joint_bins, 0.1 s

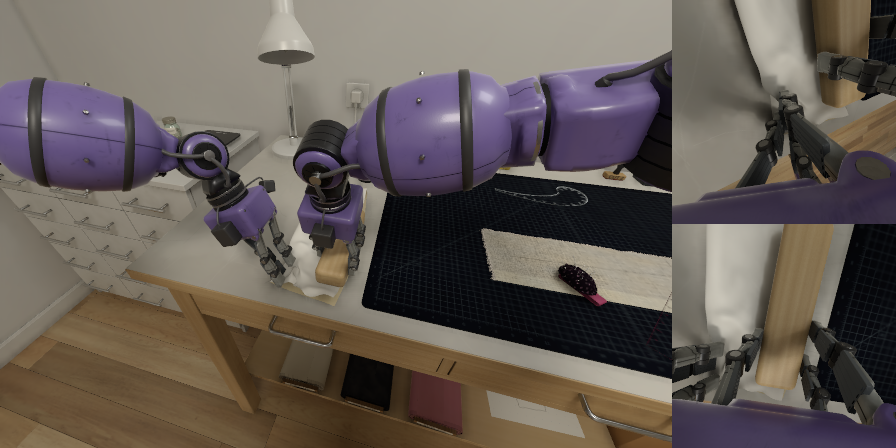R joints 130 35 -94 96 -94 73 91, 580 124 38, 27 0 -96, 0 -100 0, 59. L joints 126 95 -112 113 -60 51 29, 524 228 20, 2 -40 -92, -1 -92 40, 3. Torso joints 393. Camera 196 22 429, 75 21 -63, 26 -96 0

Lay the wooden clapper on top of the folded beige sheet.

128 129 130 127 131 128 126 91 128 128 128 128 128 128 128 12 128
